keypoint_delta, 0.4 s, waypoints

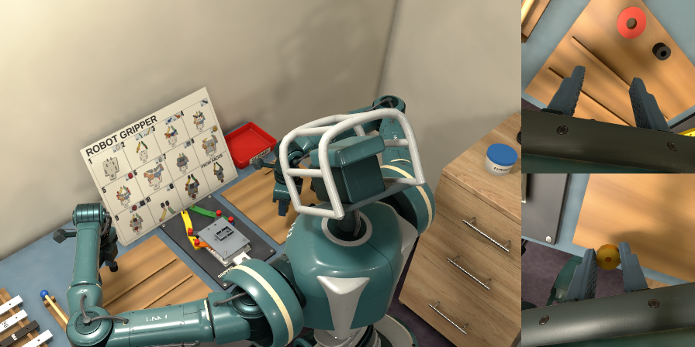R 109 1294 1156, 0 100 0, 23 0 97, 26. L -345 1277 913, 0 100 0, 30 0 95, 52. Base. Camera 1386, 2 71 70, 100 -3 0

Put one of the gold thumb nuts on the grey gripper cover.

R389501410519500511480500487 L500500500 B500500500
